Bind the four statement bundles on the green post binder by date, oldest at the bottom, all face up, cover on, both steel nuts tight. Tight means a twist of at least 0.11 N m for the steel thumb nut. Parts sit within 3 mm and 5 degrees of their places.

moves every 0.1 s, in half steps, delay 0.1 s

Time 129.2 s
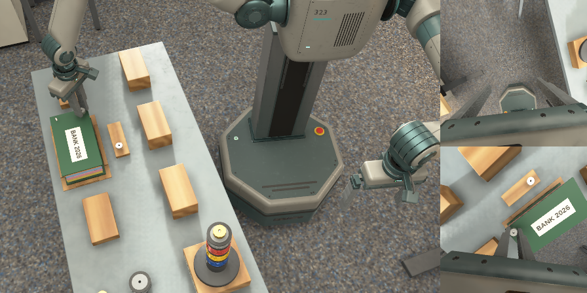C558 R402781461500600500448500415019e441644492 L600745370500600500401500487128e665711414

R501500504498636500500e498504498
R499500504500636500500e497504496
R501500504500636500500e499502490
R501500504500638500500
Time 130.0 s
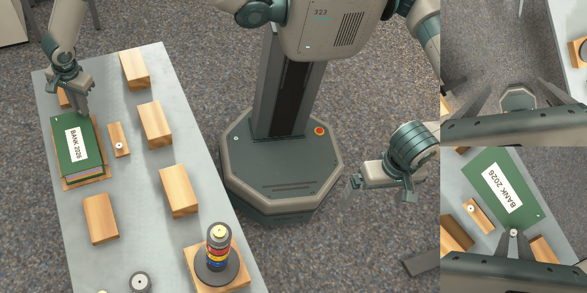C558 R402781461500600500409500541019e443643488 L600745370500600500401500487128e665711414

R501500504500504500500
hold
R501500504500500500514
R501500504500498500512
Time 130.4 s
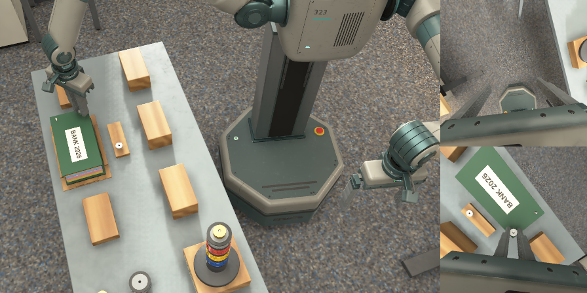C558 R402781461500600500412500547019e443643487 L600745370500600500401500487128e665711414

hold
hold
hold
R502496502500492500500
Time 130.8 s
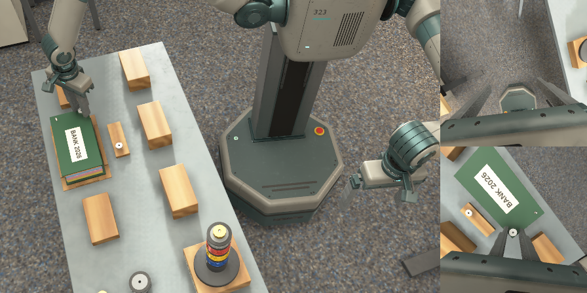C558 R401782461500600500412500547031e443643487 L600745370500600500401500487128e665711414

R502496502500482500500e494506513
R502496502500446500500
R502496502500408500500
R502498502500378500500
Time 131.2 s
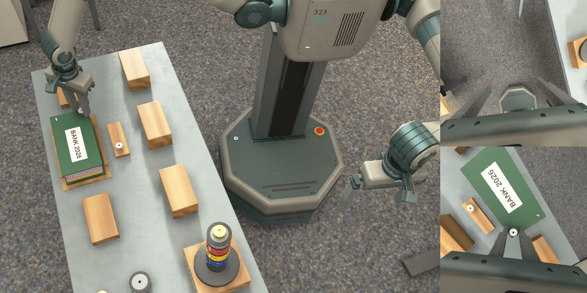C558 R402781461500600500405500531031e442644489 L600745370500600500401500487128e665711414

R502498502500364502500
R500498502500360502500
R500496500500358502500
R500498502500358500500
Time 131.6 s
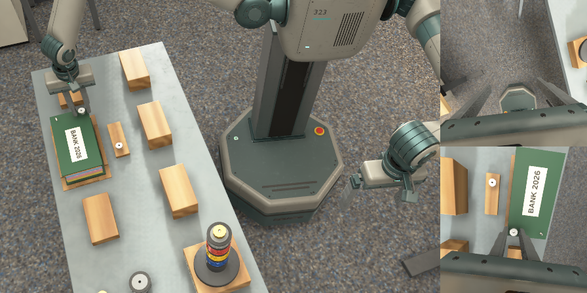C558 R402781461500600500410500457031e439647500 L600745370500600500401500487128e665711414

R500498502500358500500
R500498502500360500500
R502496502500358500500
R502498502500358500500
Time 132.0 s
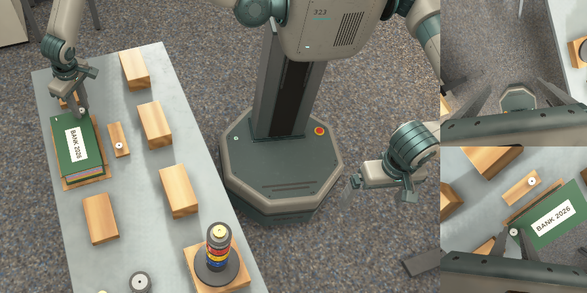C558 R402781461500600499468499405031e435653511 L600745370500600500401500487128e665711414

R502498502500358502500
R500498502500358502500
R502496502500358502500
R502498502500358500500
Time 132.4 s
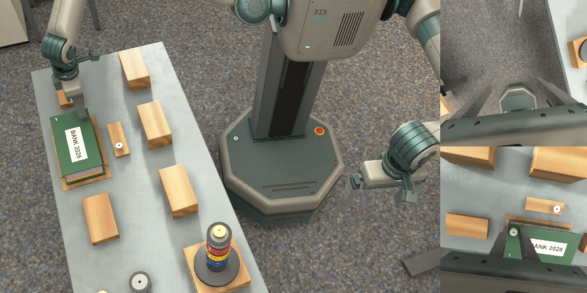C558 R402781461500600499546499411031e433659520 L600745370500600500401500487128e665711414

R502498502500358500500
R502498502500358502500
R502498502500358502500
R502498502500358502500
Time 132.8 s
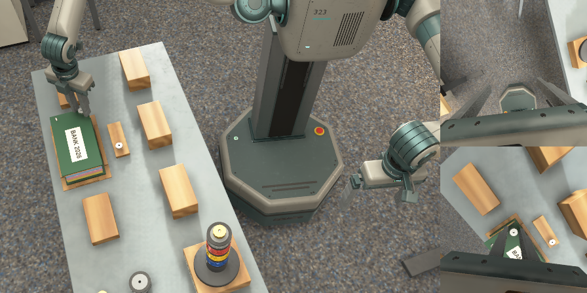C558 R402781461500600499596500471031e431665526 L600745370500600500401500487128e665711414

R502498502500358502500
R500498502500358502500
R500498502500358500500
R500498502502358500500
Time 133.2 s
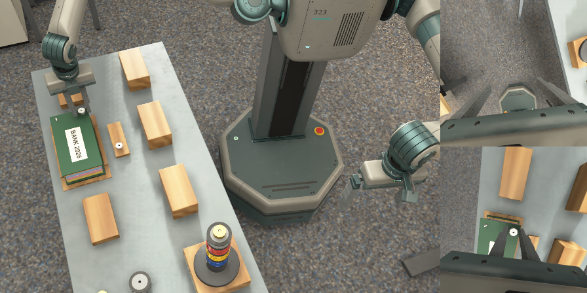C558 R402781461500600499587500549031e430670530 L600745370500600500401500487128e665711414

R500496502500358502500
R502496502500358502500
R502496502500356502500
R502498502500356500500
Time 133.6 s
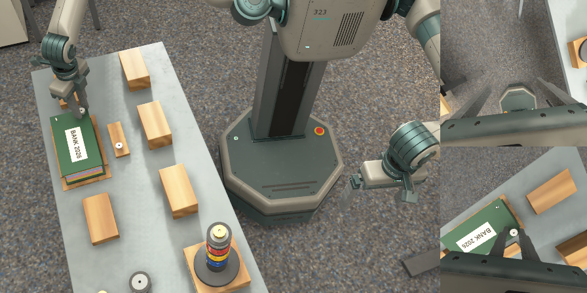C558 R402781461500600500525500597031e430675532 L600745370500600500401500487128e665711414

R502498502500356500500
R501498504500358500500
R502498502500362500500
R502498502500398500500
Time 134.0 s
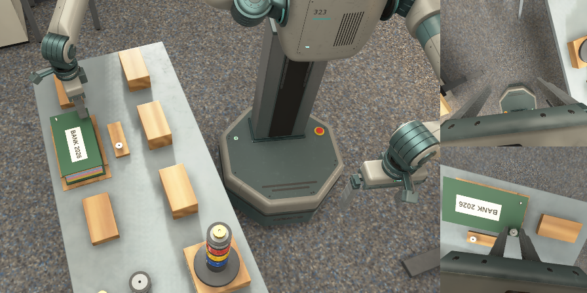C558 R402781461500600500447500585031e429678534 L600745370500600500401500487128e665711414

hold
R502498502500476500500
R502498502500492500493
hold
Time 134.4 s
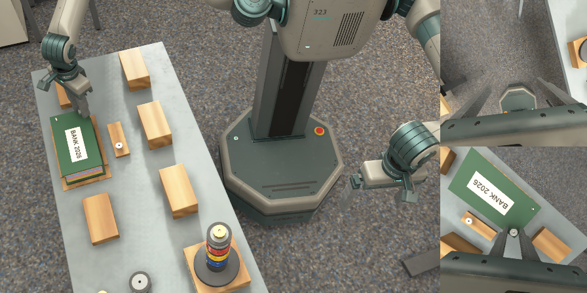C558 R402781461500600500421500562027e429680535 L600745370500600500401500487128e665711414

R500496502498500500493
hold
R500496502500500500493
hold
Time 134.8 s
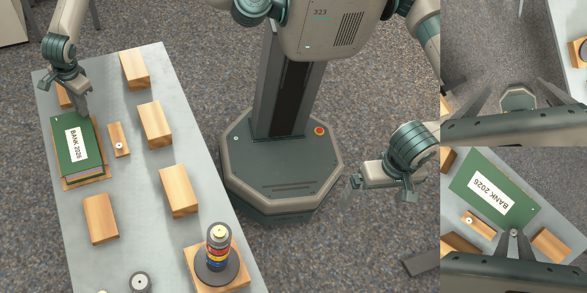C558 R402781461500600500421500561020e429680535 L600745370500600500401500487128e665711414

hold
hold
R500498502498516502500
R500500502498536502500
R500500502500572502500
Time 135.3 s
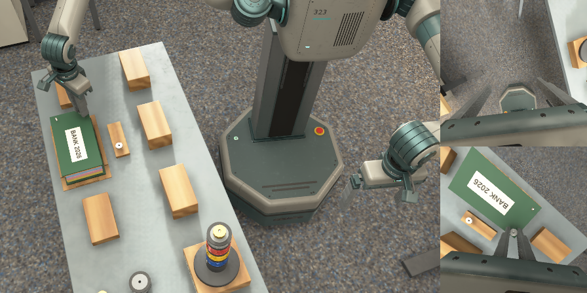C558 R402781461500600500422500563019e429680535 L600745370500600500401500487128e665711414

R501500504500604500500
R501500504500626500500e500490488
R501500504500636500500
R501500504500640500500
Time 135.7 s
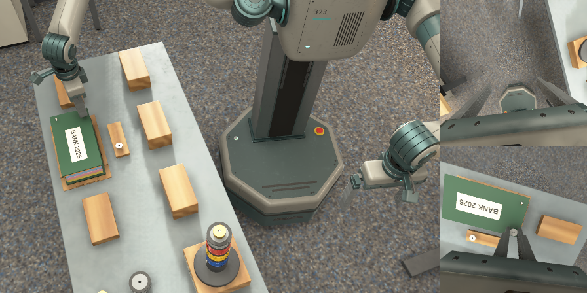C558 R402781461500600500462500592019e429677534 L600745370500600500401500487128e665711414

R501500504500640500500
R500500502500640500500
R500500502500640500500
R500498502500642500500
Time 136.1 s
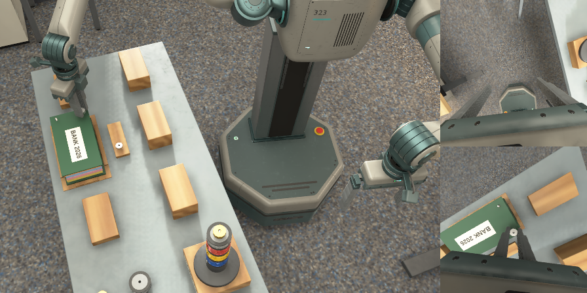C558 R402781461500600500538500592019e430674532 L600745370500600500401500487128e665712414

R500498502500642500500
R500498502500642500500
R500500502500640500500
R500500502500640500500
